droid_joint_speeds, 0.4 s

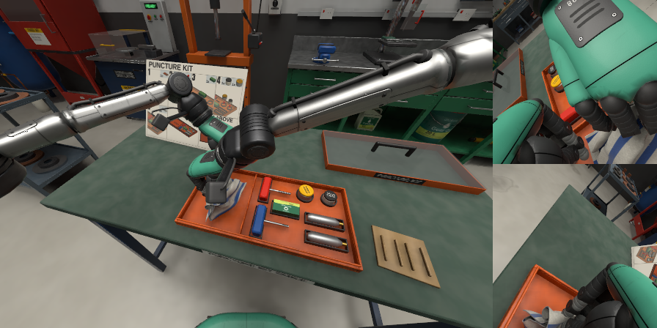R joints 132 22 -119 118 90 -30 27, 399 86 936, 5 -1 -100, 35 94 0, 0, tips 15 38 125, 22 50 126, 4 48 126, -13 47 122, -28 49 109. L joints 96 38 -85 87 120 -74 -63, 499 58 936, 0 -1 -100, 29 96 -1, 0, tips 15 -56 119, 22 -46 124, 5 -50 125, -12 -51 121, -27 -53 109. Torso joints 211. Base. Head 0 34. Camera 160 0 1264, 72 0 -69, 0 -100 0

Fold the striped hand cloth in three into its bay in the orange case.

[-0.10, -0.04, -0.09, -0.02, -0.23, 0.08, 0.13, 1.00, 0.000, 0.000, 0.000, 0.000, 0.000, 0.000, 0.000, 0.000, 0.000, 0.000, 0.000, 0.000, 0.000, 0.000, 0.000, 0.00, 0.00, 0.00, 0.00, 0.00, 0.00, 0.00, 1.00, 0.000, 0.000, 0.000, 0.000, 0.000, 0.000, 0.000, 0.000, 0.000, 0.000, 0.000, 0.000, 0.000, 0.000, 0.000, 0.000, 0.000, 0.000, 0.000, 0.00, 0.00]
